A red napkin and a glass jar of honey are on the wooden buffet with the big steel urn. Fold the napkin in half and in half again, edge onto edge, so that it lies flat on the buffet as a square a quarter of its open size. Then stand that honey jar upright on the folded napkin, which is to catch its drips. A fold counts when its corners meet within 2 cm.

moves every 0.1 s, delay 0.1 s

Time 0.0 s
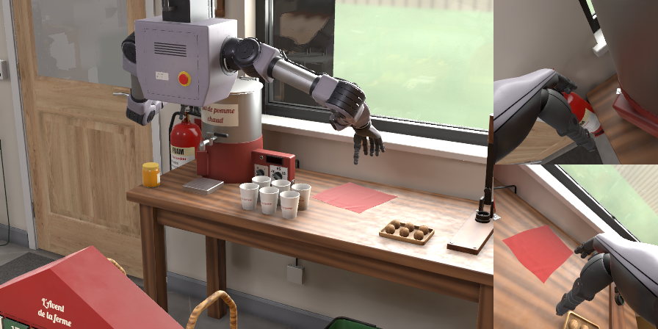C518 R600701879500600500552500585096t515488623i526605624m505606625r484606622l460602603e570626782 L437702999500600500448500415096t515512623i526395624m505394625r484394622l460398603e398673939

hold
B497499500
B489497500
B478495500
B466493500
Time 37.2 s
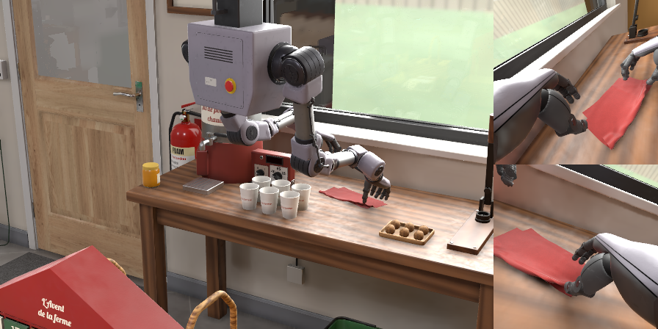C518 R612749903480594526565493575049t515523625i524589626m505586626r485589621l464583609e547684821 L579726947520596481406514470044t515483624i523424625m505424625r487423622l466423609e495680889

R500500500500499499500t500493500i499490500m500495500l501495500
R499500501499497498500t500497500i500498500r500495500l500499500
R499500501499497498500t501514497i500495500m500497499r500496500l500501500
Rt500499500i500499500m500498500r500499500l500499500
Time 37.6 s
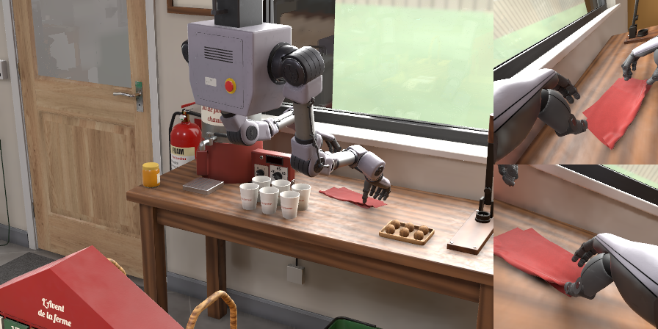C518 R612749903481595525563492577045t515520624i524582626m505579626r486580621l466578609e547684821 L579726947520596481406514470044t515483624i523424625m505424625r487423622l466423609e495680889

Rt500500501i499494500m500495500r500497500l501495500
Rt499496501i499493500m500495500r500495500
Ri499495500m500494500l501495500
Rt500501500i499494500m500495500r500495500l501496500
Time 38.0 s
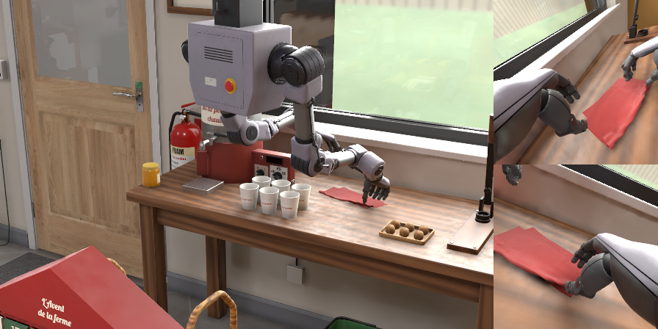C518 R612749903482595525563492577036t515524624i523575626m505574625r487576622l466573609e547684821 L579726947520596481406514470044t515483624i523424625m505424625r487423622l466423609e495680889

Rt501507498i500495499m500498499r500495500
Rt502519495i499489498m500496499l500499500
R500501500499499500500t501500500i500498500m500499500r500498500
R499501500499498499500t499493502r500499500
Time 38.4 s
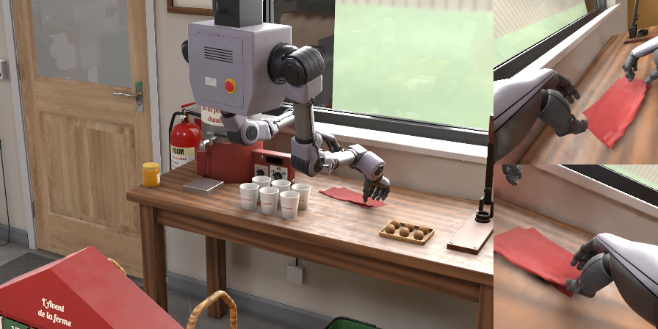C518 R612749903481595524562492578016t516536622i522566625m505569625r487570622l467570609e547684821 L579726947520596481406514470044t515483624i523424625m505424625r487423622l466423609e495680889

R499500500499497498500
R499500500499496498500
R499500501498496498500
R499500501498497498500
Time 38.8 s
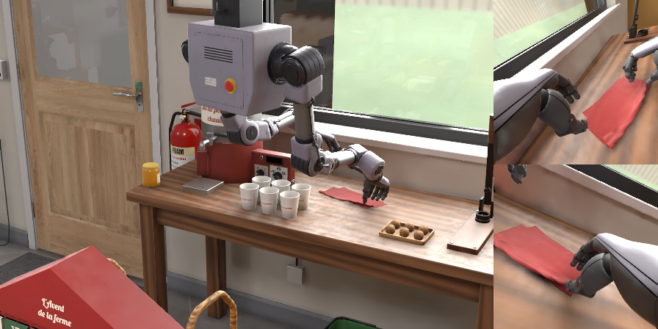C518 R611749903483596522559492581029t515525625i522569626m505569625r487570621l467570609e547684822 L579726947520596481406514470044t515483624i523424625m505424625r487423622l466423609e495680889

R499500501499497498500
R499500500499497499500
R500500500499498499500
R500500500499498499500
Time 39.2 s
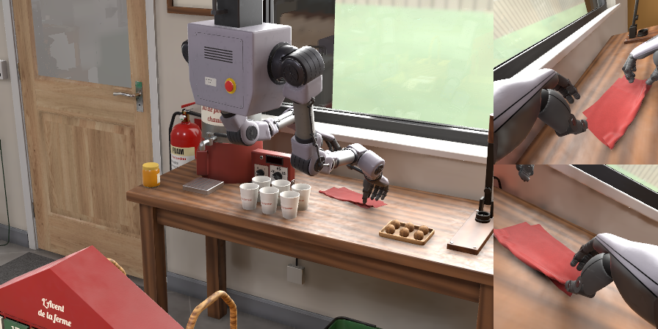C518 R611749903484597519555493583029t515525625i522569626m505569625r487570621l467570609e547684822 L579726947520596481406514470044t515483624i523424625m505424625r487423622l466423609e495680889

R499502501499498499500
R499504500
R500505500
R500507500
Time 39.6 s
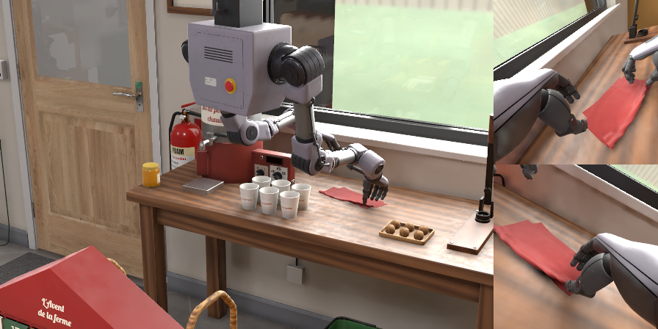C518 R611751903485597518553493584029t515525625i522569626m505569625r487570621l467570609e548684823 L579726947520596481406514470044t515483624i523424625m505424625r487423622l466423609e495680889

R500507500
R500506500
R501504501
R503502505
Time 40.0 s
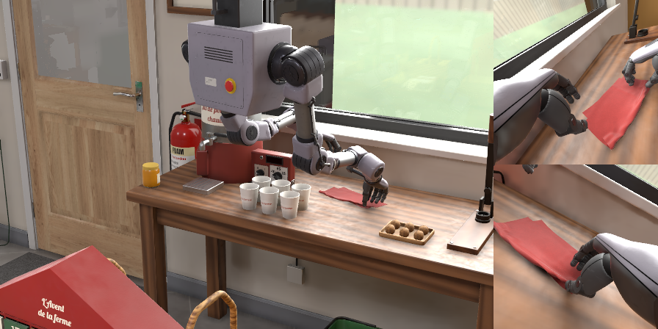C518 R611753903485597518553493584030t515524625i522569626m505569625r487570621l467570609e549683823 L579726947520596481406514470044t515483624i523424625m505424625r487423622l466423609e495680889

R505501508
R506500509
R504502506
R502505503
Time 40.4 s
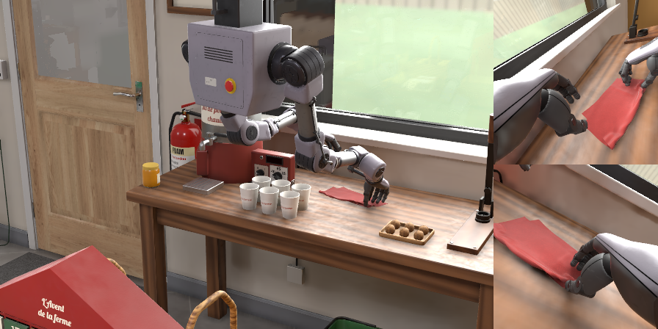C518 R613753906485597518554493584030t515524625i522569626m505569625r487570621l467570609e552682826 L579726947520596481406514470044t515483624i523424625m505424625r487423622l466423609e495680889

R500505500
R500504499
Rt500499500i500503500m500503500r500502500l500502500
R498504498
